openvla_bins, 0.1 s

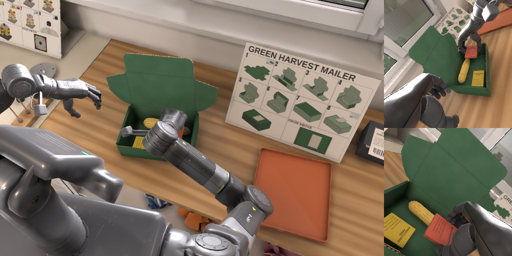R -70 7 1023, 6 39 92, 15 -91 38, 50, tips 15 12 124, 21 77 125, 4 77 125, -13 77 122, -27 88 110. L -331 -57 989, 11 52 85, -87 46 -18, 50, tips 15 -14 124, 21 -80 126, 4 -79 125, -13 -80 121, -28 -82 110. Base. Camera 1728, -3 -56 -83

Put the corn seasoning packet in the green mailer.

129 135 139 116 128 130 94 128 128 128 128 128 128 128 128 128 128 128 128 128 128 128 128 128 128 128 128 128 134 128 128 128 128 128 128 128 128 128 128 128 128 128 128 128 128 128 128
